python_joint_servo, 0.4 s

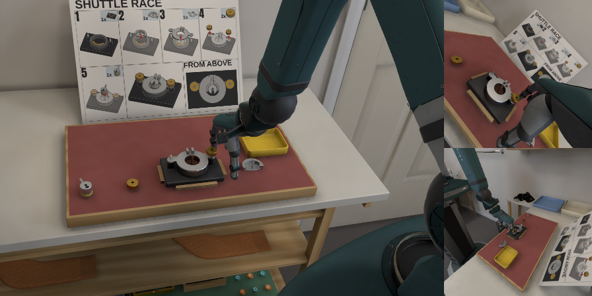R joints 7 43 123 -23 0, 550 -48 80, 0 0 -100, 99 -13 0, 58, tips 15 -3 124, 15 96 125, 6 44 74. Torso joints 716. Base. Camera -46 398 689, 63 -47 -62, -53 -84 9
arm.servo_j([0.129, 0.745, 2.155, -0.404, 0.001])
arm.gripper.move(0.058)
arm.move_thumb(0.015, -0.003, 0.124)
arm.move_index(0.015, 0.096, 0.125)
arm.move_middle(0.006, 0.044, 0.074)
torso.move(0.716)
base.move(0.000, 0.000, 0.000)

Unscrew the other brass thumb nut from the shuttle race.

arm.servo_j([0.112, 0.746, 2.145, -0.395, 0.001])
arm.gripper.move(0.057)
arm.move_index(0.016, 0.095, 0.126)
